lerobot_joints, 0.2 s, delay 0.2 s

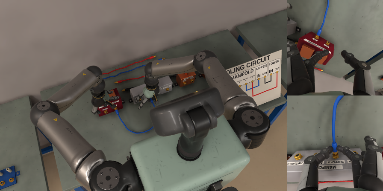R joints 82 11 -121 66 -54 2 57, 605 -103 52, 8 0 -100, -3 100 0, 6, tips 0 -14 144, 23 82 144, 0 10 146, -23 82 144. L joints 90 29 -107 86 -73 -5 87, 584 181 171, 8 4 -100, -50 87 0, 32, tips 0 26 145, 23 -100 132, 0 -24 146, -23 -102 129. Torso joints 920. Base. Camera -165 195 1372, 52 -17 -84, -37 -93 -4
{"right_j1.pos": 82.4, "right_j2.pos": 11.3, "right_j3.pos": -121.4, "right_j4.pos": 65.8, "right_j5.pos": -54.3, "right_j6.pos": 1.8, "right_j7.pos": 56.7, "right_grip.pos": 5, "right_thumb_x.pos": 0.0, "right_thumb_y.pos": -13.8, "right_thumb_z.pos": 143.9, "right_index_x.pos": 23.0, "right_index_y.pos": 81.8, "right_index_z.pos": 143.8, "right_middle_x.pos": 0.0, "right_middle_y.pos": 10.3, "right_middle_z.pos": 146.1, "right_ring_x.pos": -23.0, "right_ring_y.pos": 81.8, "right_ring_z.pos": 143.8, "left_j1.pos": 89.6, "left_j2.pos": 29.1, "left_j3.pos": -106.6, "left_j4.pos": 86.3, "left_j5.pos": -72.9, "left_j6.pos": -4.6, "left_j7.pos": 87.1, "left_grip.pos": 26, "left_thumb_x.pos": 0.0, "left_thumb_y.pos": 25.6, "left_thumb_z.pos": 145.1, "left_index_x.pos": 23.0, "left_index_y.pos": -99.6, "left_index_z.pos": 131.9, "left_middle_x.pos": 0.0, "left_middle_y.pos": -24.3, "left_middle_z.pos": 146.2, "left_ring_x.pos": -23.0, "left_ring_y.pos": -102.4, "left_ring_z.pos": 129.2, "t1.pos": 920.0, "forward.pos": 0.0, "left.pos": 0.0, "turn_left.pos": 0.0}

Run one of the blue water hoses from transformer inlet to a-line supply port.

{"right_j1.pos": 82.1, "right_j2.pos": 10.1, "right_j3.pos": -121.6, "right_j4.pos": 62.3, "right_j5.pos": -54.1, "right_j6.pos": 3.3, "right_j7.pos": 55.2, "right_grip.pos": 0, "right_thumb_x.pos": 0.0, "right_thumb_y.pos": 6.4, "right_thumb_z.pos": 133.8, "right_index_x.pos": 23.0, "right_index_y.pos": 81.4, "right_index_z.pos": 144.0, "right_middle_x.pos": 0.0, "right_middle_y.pos": -21.7, "right_middle_z.pos": 127.0, "right_ring_x.pos": -23.0, "right_ring_y.pos": 81.4, "right_ring_z.pos": 144.0, "left_j1.pos": 89.5, "left_j2.pos": 28.9, "left_j3.pos": -106.7, "left_j4.pos": 85.7, "left_j5.pos": -72.8, "left_j6.pos": -4.4, "left_j7.pos": 86.8, "left_grip.pos": 26, "left_thumb_x.pos": 0.0, "left_thumb_y.pos": 26.3, "left_thumb_z.pos": 145.2, "left_index_x.pos": 23.0, "left_index_y.pos": -103.6, "left_index_z.pos": 128.9, "left_middle_x.pos": 0.0, "left_middle_y.pos": -24.6, "left_middle_z.pos": 146.2, "left_ring_x.pos": -23.0, "left_ring_y.pos": -102.1, "left_ring_z.pos": 129.5, "t1.pos": 920.0, "forward.pos": 0.1, "left.pos": 0.0, "turn_left.pos": 0.0}
